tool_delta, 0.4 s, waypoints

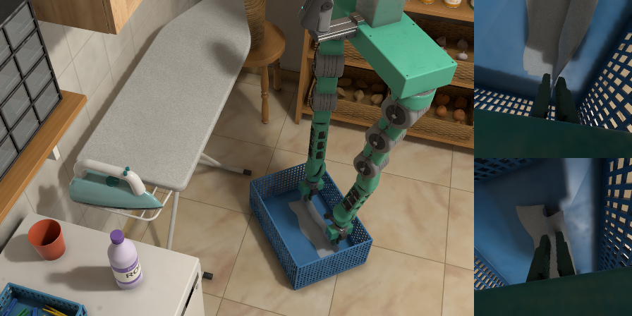R 338 2155 1595, -5 100 -2, 92 6 39, 12. L 441 2155 1348, -5 100 -2, 92 6 39, 12. Base. Camera 2218, 0 76 65, 100 0 0

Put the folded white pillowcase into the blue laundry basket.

R500502500499500500526 L500502500500500500526 B500500500
